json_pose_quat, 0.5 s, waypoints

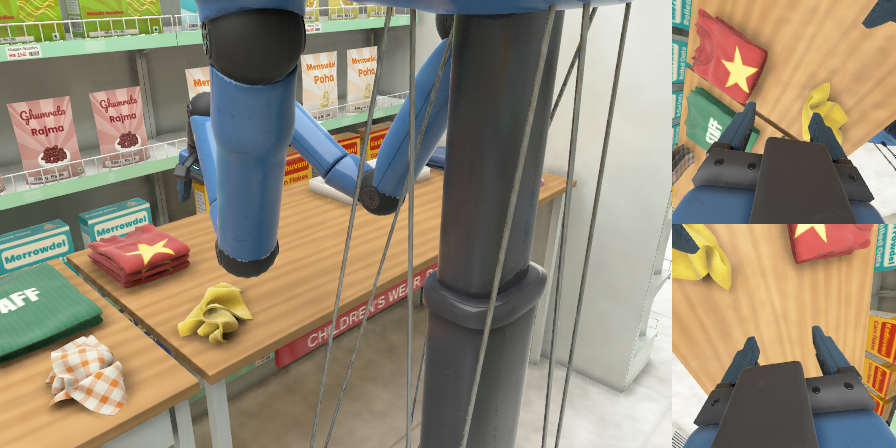R 569 -90 1022, 31 9 -95, 95 -3 31, 77. L 543 54 1022, 33 -1 -94, -89 -32 -31, 77. Base. Camera -467 606 1454, 67 -63 -40, -69 -72 -1
{"right": {"position": [0.569, -0.090, 1.022], "rotation": [0.077, 0.704, 0.691, 0.145], "gripper": 0.077}, "left": {"position": [0.543, 0.054, 1.022], "rotation": [0.094, -0.802, 0.573, -0.139], "gripper": 0.077}, "base": [0.000, 0.000, 0.000]}

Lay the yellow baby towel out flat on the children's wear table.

{"right": {"position": [0.536, -0.041, 0.980], "rotation": [0.061, 0.754, 0.645, 0.106], "gripper": 0.070}, "left": {"position": [0.510, 0.107, 0.980], "rotation": [0.069, -0.841, 0.525, -0.109], "gripper": 0.070}}
